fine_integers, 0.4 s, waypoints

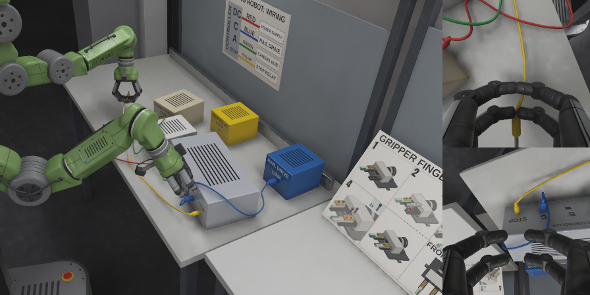R 566 -198 955, 50 0 -87, -3 100 -1, 20, tips 18 -18 131, 18 18 131, -18 18 131, -18 -18 131. L 443 437 877, -3 -19 -98, -98 18 0, 0, tips 19 4 131, 18 -5 132, -18 -8 129, -18 8 129. Base. Camera 381 -1083 1726, 24 78 -57, 97 -25 7
56606,-19785,95508,-421,26233,-82,2040,1843,-1817,13115,1842,1822,13079,-1842,1801,13104,-1842,-1782,13114,44280,43729,87722,19156,-22895,1902,0,1889,429,13114,1842,-498,13194,-1842,-801,12923,-1842,827,12926,0,0,0

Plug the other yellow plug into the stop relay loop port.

56665,-19779,95444,-350,26275,-97,2045,1843,-1822,13107,1842,1834,13072,-1842,1805,13088,-1842,-1792,13107,44312,43787,87856,19123,-22856,1918,0,1868,-1197,11793,1842,2174,11018,-1842,1402,11278,-1842,-1379,11281,48,72,-1
